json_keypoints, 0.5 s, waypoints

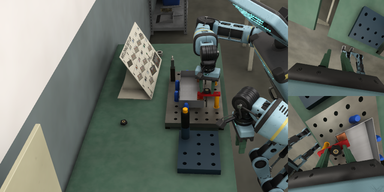R 408 -93 141, 1 0 -100, 92 -39 0, 43. L 391 399 237, 1 0 -100, 0 -100 0, 31. Base. Camera 726 1316 1165, -1 -81 -59, -100 6 -7
{"right": {"points": [407.4, -93.4, 260.5, 379.0, -80.8, 140.4, 437.1, -105.6, 140.6]}, "left": {"points": [390.3, 398.9, 356.5, 391.0, 373.5, 236.5, 391.1, 425.0, 236.6]}, "base": [0.0, 0.0, 0.000]}

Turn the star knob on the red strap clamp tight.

{"right": {"points": [407.6, -93.3, 260.2, 389.3, -85.0, 140.2, 427.2, -101.1, 140.3]}, "left": {"points": [390.5, 399.0, 356.5, 391.1, 373.6, 236.4, 391.3, 425.0, 236.5]}}
